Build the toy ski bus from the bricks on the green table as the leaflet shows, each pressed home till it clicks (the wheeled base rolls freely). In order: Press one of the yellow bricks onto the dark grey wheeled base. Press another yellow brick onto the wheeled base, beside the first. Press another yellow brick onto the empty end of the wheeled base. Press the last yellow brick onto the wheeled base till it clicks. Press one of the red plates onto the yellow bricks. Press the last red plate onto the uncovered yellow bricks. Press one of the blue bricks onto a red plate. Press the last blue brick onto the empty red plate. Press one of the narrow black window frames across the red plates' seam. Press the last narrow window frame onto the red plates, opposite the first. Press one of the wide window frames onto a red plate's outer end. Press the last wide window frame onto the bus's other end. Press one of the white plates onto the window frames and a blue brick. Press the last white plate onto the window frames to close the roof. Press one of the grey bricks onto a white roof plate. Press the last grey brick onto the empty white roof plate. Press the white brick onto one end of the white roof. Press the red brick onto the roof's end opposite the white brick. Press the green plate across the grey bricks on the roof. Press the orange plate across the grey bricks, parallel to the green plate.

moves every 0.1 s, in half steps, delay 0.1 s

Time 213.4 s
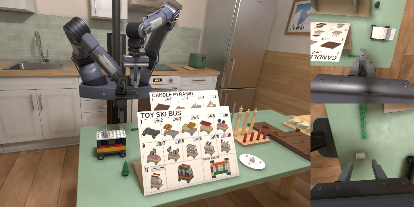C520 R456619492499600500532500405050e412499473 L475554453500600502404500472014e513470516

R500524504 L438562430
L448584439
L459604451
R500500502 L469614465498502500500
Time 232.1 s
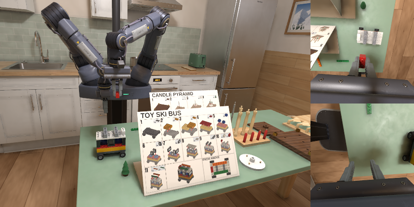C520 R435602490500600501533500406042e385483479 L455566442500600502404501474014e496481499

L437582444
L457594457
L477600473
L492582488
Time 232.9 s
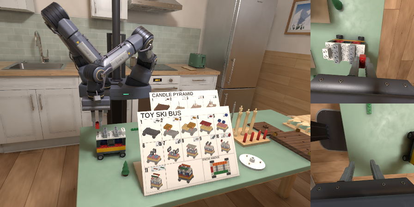C520 R435601490500600501533500406042e385483479 L441595430500600501403500474014e483502486

hold
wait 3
R502500502 L502498502
L504498504
hold
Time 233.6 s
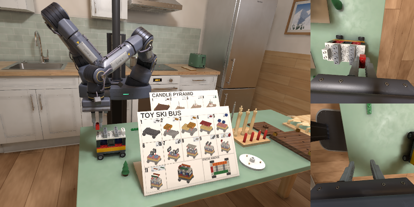C520 R435602490500600501533500406042e385483479 L442595430500600501403500474014e483501486

hold
hold
L498512502
L496526504498498500500
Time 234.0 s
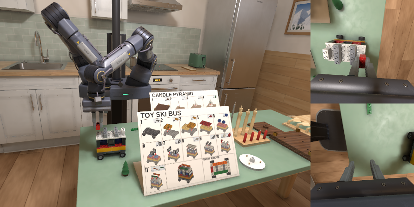C520 R435602490500600501533500406042e385483479 L441597430500600501403500474014e483502486

L496528506
L498524504
L500518502
L500512502
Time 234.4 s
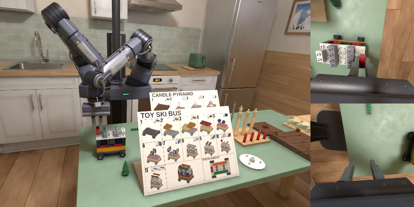C520 R435602490500600501533500406042e385483479 L441602431500600501404500473014e482504485

L500508502
L500506502
hold
hold
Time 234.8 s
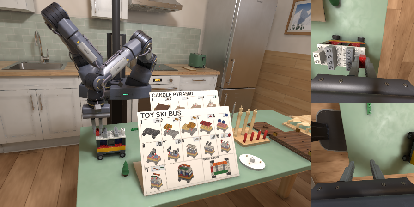C520 R435602490500600501533500406042e385483479 L441603431500600501404500473014e482505485

hold
L500496502
L500492502
L500492502
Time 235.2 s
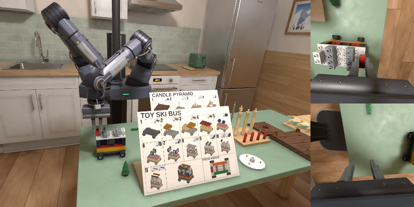C520 R435602490500600501533501406042e385483479 L441603431500600501404500473014e482505485

L502496504
L502502504e508508496
L502506502
L502506502
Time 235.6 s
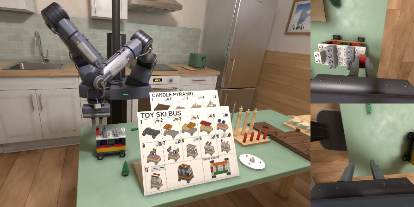C520 R435602490500600501533500406042e385483479 L441603431500600501404500474014e483506484

hold
hold
hold
hold
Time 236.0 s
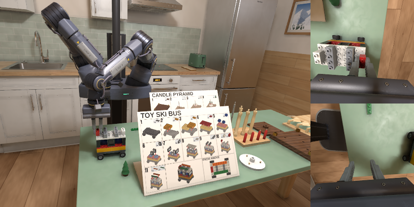C520 R435602490500600501533500406042e385483479 L441603431500600501404500474014e483506484

L502496502
L502494502
L502492502
L500496502
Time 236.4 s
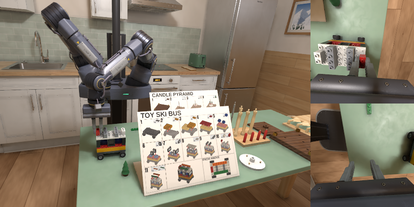C520 R435602490500600501533500406042e385483479 L441603431500600501404500473014e483505485

L500502502
L500508504
hold
hold
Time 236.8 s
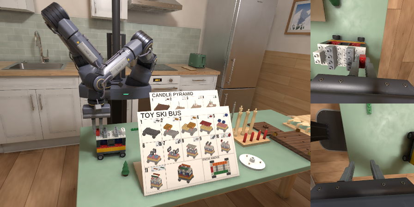C520 R435602490500600501533500406042e385483479 L441603431500600500404500473014e483505484

hold
L500498502
L500494502
hold
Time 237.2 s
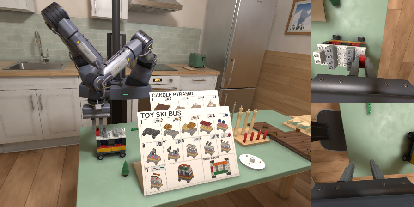C520 R435602490500600501533500406042e385483479 L441603431500600501404500473014e483505484

hold
L502502502
L502506502
hold
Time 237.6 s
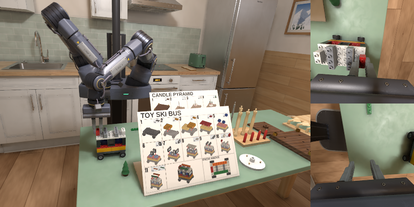C520 R435602490500600501533500406042e385483479 L441603431500600501404500473014e483506484

hold
hold
L502498500
L502494500
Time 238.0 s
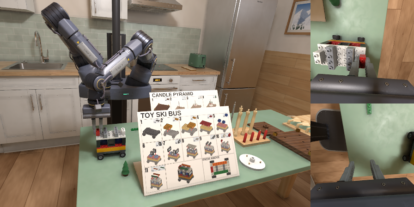C520 R435602490500600501533500406042e385483479 L441603431500600501404500473014e483506484

hold
hold
R500500502 L500502502
L500506500
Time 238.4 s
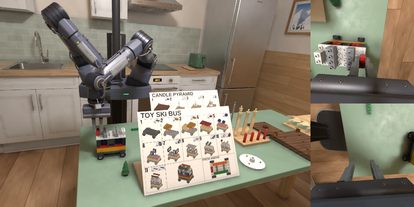C520 R435602490500600501533500406042e385483479 L441603430500600501404500473014e483506484

hold
L502502502
hold
hold
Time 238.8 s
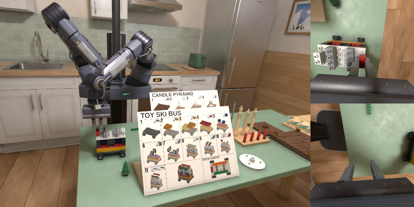C520 R435602490500600501533500406042e386483479 L441603430500600501404500473014e483506484

hold
hold
L502506502
L500510502
L502514502
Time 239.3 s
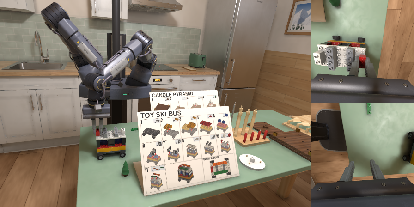C520 R435602490500600501533500406042e386483479 L441603430500600500404500473014e483506484

L502518502
L502520502
L504522502
hold
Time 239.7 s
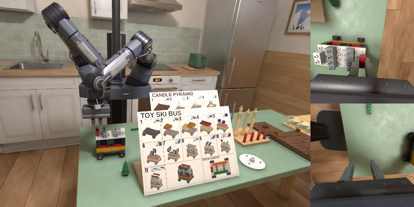C520 R435602490500600501533500406042e386483478 L441604430500600500404500473014e482506484

hold
L504516502
L506510502
hold
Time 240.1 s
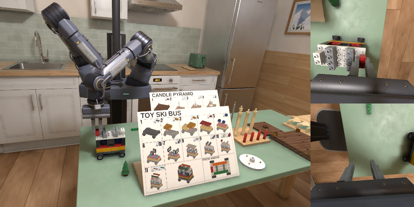C520 R435602490500600501533500406042e386483478 L441604430500600500404500473014e482506484

L504508502
hold
hold
hold
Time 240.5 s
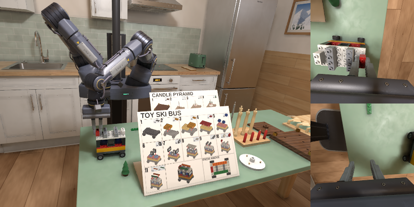C520 R435602490500600501533500406042e385483479 L441604430500600501404500473014e482506484

L502500502
L504494502
L502492502
L502494504
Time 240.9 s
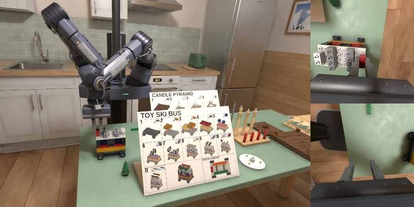C520 R435602490500600501533501406042e385483479 L441603430500600501404500473014e483505484

L500502506
L502508504
L502506504
hold
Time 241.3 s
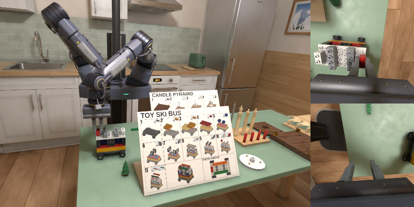C520 R435602490500600501533500406042e385483479 L441604431500600501404500473014e483506484

hold
hold
L500506502
L500510502
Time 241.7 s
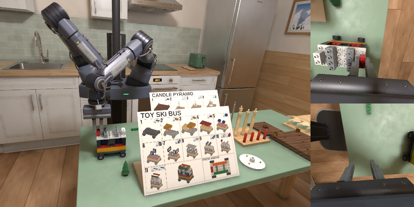C520 R435602490500600501533500406042e385483479 L442604431500600501404500473014e483506484

L502514502
L500512502
L502516502
hold
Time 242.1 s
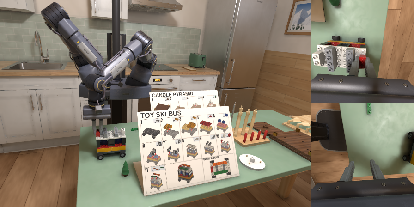C520 R435602490500600501533500406042e386483479 L441605430500600500404500473014e482506484

L502518504
L502516504
L502508504
L504500502
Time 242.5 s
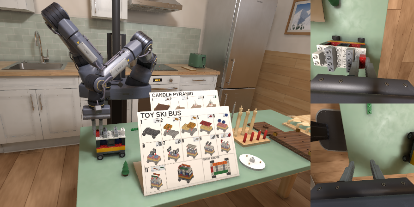C520 R435602490500600501533500406042e386483479 L441605430500600500404500473014e482506484

hold
L502500502
hold
hold
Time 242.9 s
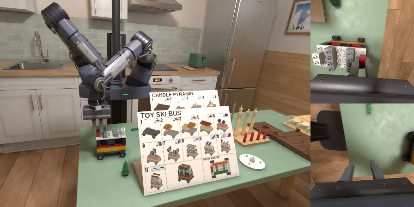C520 R435602490500600501533500406042e385483479 L441605430500600501404500473014e483506484

L500500502500500500515
L500500502500500500509
hold
hold
hold
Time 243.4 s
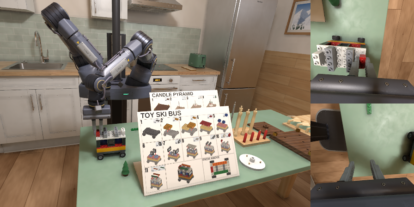C520 R435602490500600501533500406042e385483479 L441605430500600500404500473018e483506484

hold
L500488502
L500470502
R514498504498500500492 L502440504
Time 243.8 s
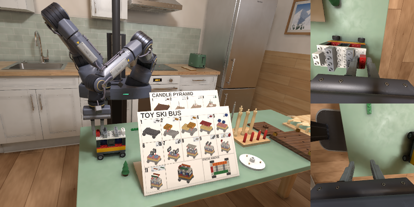C520 R435602490500600501533500406042e385483479 L441603430500600501404500473023e483505485

R538500505 L506412508
R570502508 L516396514
R598504511 L530396517e537444529
R618508517 L551402525
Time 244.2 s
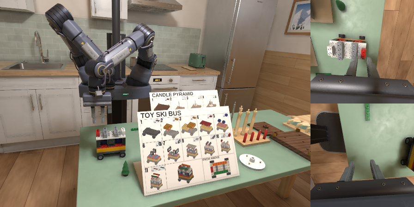C520 R445602491500600500533500406039e397486477 L444584432500600500404500474023e488492491

R623514519e598546489 L571414536
R619528519 L585430544
R612546517 L593448548
R596562516 L601462549
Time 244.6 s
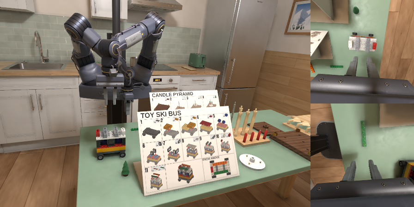C520 R471607495500600500533500406034e420498476 L459568440500600500404500474023e502478502

R562570510 L603472551
R532568507 L597480550
R510552504 L583490544
R502532502 L567494536
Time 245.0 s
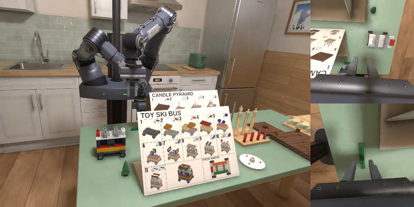C520 R484621497500600500533500406034e432509477 L481562450499600500404499474023e515471515

R498514502 L547496525
L526496513
L510498506
hold
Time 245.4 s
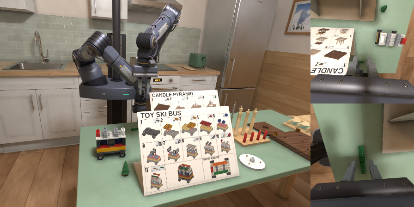C520 R484624497500600500533500406034e432510477 L490562454499600500404499473023e518469520

R498498500
hold
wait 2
R496498500 L494498502
hold
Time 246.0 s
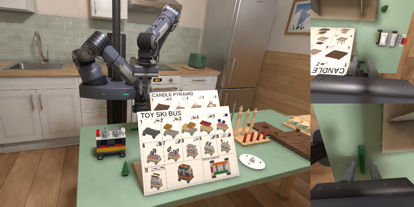C520 R483624497500600500533500406034e432510477 L490562454500600501404500473023e518469519

hold
hold
R496510502e500514496
R494522504500500502500e502520494
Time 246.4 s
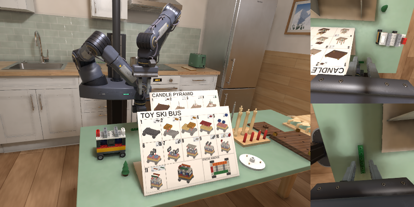C520 R483625497500600500533500406034e432510477 L490562455500600501404500473023e518469519

R494530504
R496530502
R498522500 L498500502
R500514502
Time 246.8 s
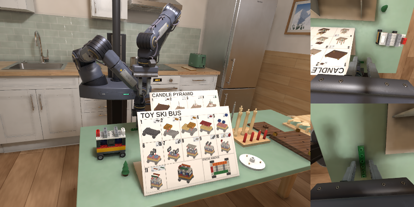C520 R482631497499600500533500406034e434515477 L490562454500600501404500473023e518469519

R500506502
hold
R498502502500500500467
hold
hold
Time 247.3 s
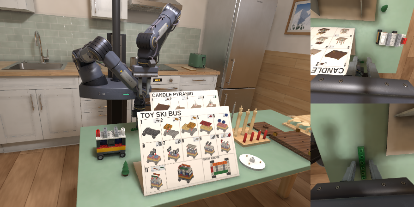C520 R483632497499600500533500406028e434515477 L490562454500600501404500473023e518469519

hold
hold
hold
R500498500
R500490502
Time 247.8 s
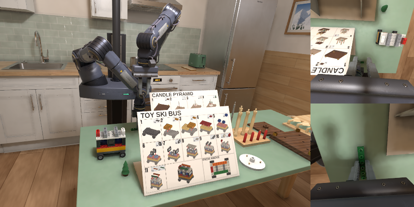C520 R483632497499600500533500406015e434515477 L490562454500600501404500473023e518469519

R500478502
R498466502
R496470502
R496486502
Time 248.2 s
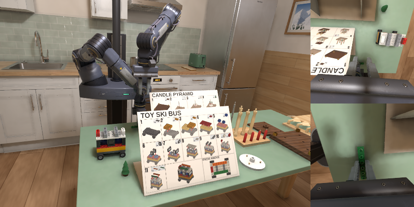C520 R483626497499600500533500406015e433511477 L490562454500600501404500473023e518469519

hold
hold
R496478500 L502480504500500500510
R492456494500502498500 L510462506500498500500
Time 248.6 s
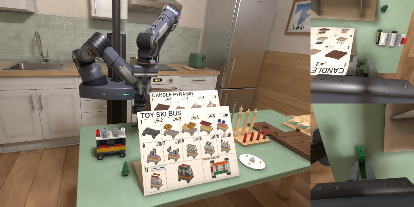C520 R482624497499600500533500406015e432510477 L490560455500600501404500473023e518469520

R473434481500506498500 L532448509
R451426467500508500500e428448486 L554446513498498498500
R431432456500508500500e410450482 L564460512
R415448450500510500500e400456485 L562478512500498500500
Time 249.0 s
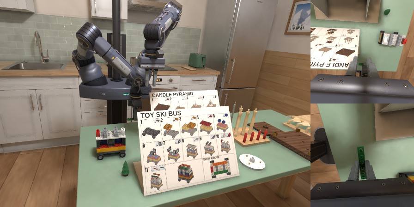C520 R473610490500600500528500404015e417499475 L500550457500600499404500472023e521465528

R404462442500510500500 L548490509
R400470439500508502500 L530494507
R400478435500508502500 L514496504
R402486436500510500500
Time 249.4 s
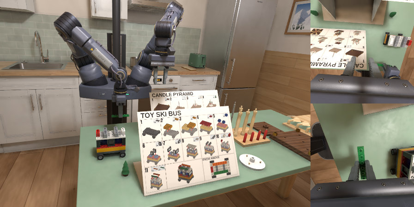C520 R452603477500600500522500402015e395491473 L508549458500600500404500471033e523465531

R402492440500510500500 L498500502
R400494441500508500500e408496508
R413498448500508500500
R423498454500508500500
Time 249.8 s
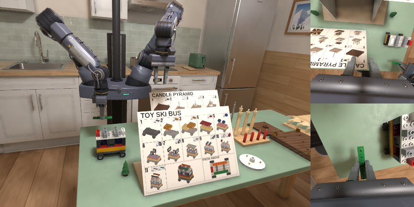C520 R432602464501600500515500401015e376489475 L508549458500600500404500471033e523465531

R443500465
R463500479500502500500
R482500490
R494498498498502500500
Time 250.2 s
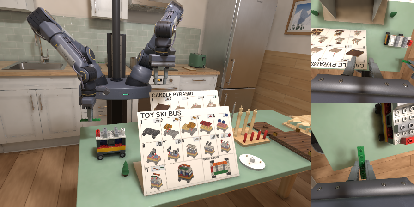C520 R424602459501600501513501401015e370489477 L508549458500600500404500471033e523465531

hold
hold
hold
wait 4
B499496504
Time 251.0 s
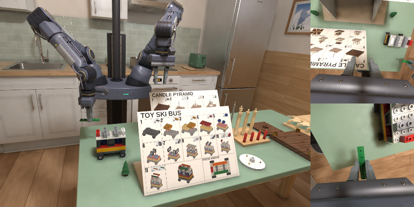C520 R423602458501600500512500401015e370489477 L508549458500600500404500471033e523465531

B497484514
L498498504 B494468528
B492456538
B491453540
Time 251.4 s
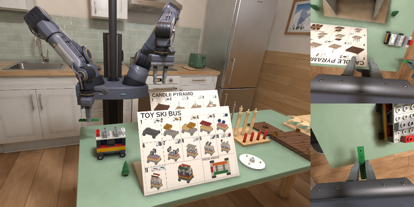C520 R419602458501600500520500402015e364489473 L504549464500600500407500464033e513465537

B492457537
B494470527
B497486513
hold
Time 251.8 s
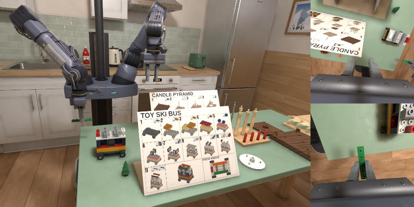C520 R414602457501600500527500404015e359489467 L498549469500600500410500457033e502465544

hold
hold
hold
hold
